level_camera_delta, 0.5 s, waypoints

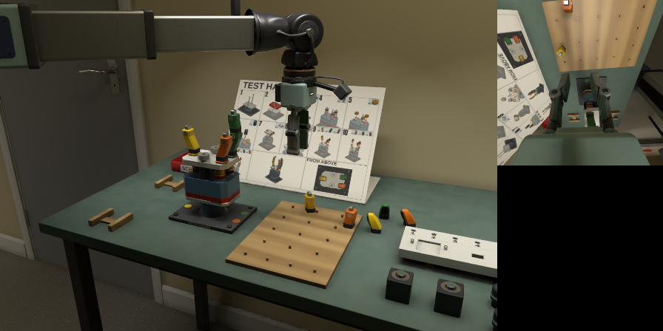R 98 268 847, 0 100 -1, -48 -1 -88, 36. Base. Camera 456, -1 35 94, 100 2 0

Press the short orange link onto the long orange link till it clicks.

R613602463500504500500 B500500500
